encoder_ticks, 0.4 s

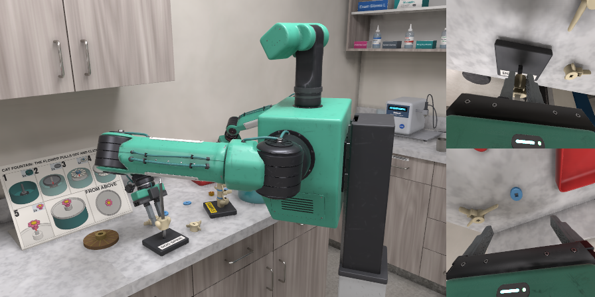R joints 88 77 -109 73 64 -47 59, 608 -775 86, 39 -42 -82, 73 68 0, 110. L joints 93 9 -115 77 117 -88 -141, 544 25 78, -42 18 -89, -39 -92 0, 22. Torso joints 754. Base. Camera -117 1036 679, 36 -89 -28, -93 -37 -3
3053,2928,808,2884,2780,1511,2719,110,3108,2149,740,2925,3381,1051,439,22,754,0,0,2048

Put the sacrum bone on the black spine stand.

3053,2928,808,2884,2780,1511,2719,110,3097,2147,738,2920,3373,1057,438,14,754,0,0,2048
